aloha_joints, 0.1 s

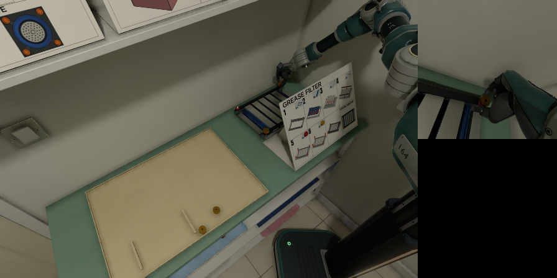R joints 80 105 -132 75 -136 18 -90, 185 -753 912, 0 -1 -100, 35 -94 1, 14, tips 16 26 124, 16 66 125, 7 44 69, -10 41 62, -22 41 56. Torso joints 845. Base. Camera 479 274 1649, 8 -65 -76, -100 -4 -7
[1.390, 1.836, -2.310, 1.312, -2.375, 0.319, -1.570, 0.15, 0.016, 0.026, 0.124, 0.016, 0.066, 0.125, 0.007, 0.044, 0.069, -0.010, 0.041, 0.062, -0.022, 0.041, 0.056, 0.845, 0.000, 0.000, 0.000]

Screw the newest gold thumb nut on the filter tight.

[1.392, 1.834, -2.314, 1.311, -2.376, 0.318, -1.566, 0.17, 0.007, 0.025, 0.124, 0.023, 0.067, 0.125, 0.007, 0.044, 0.069, -0.010, 0.041, 0.062, -0.022, 0.041, 0.055, 0.845, 0.000, 0.000, 0.000]
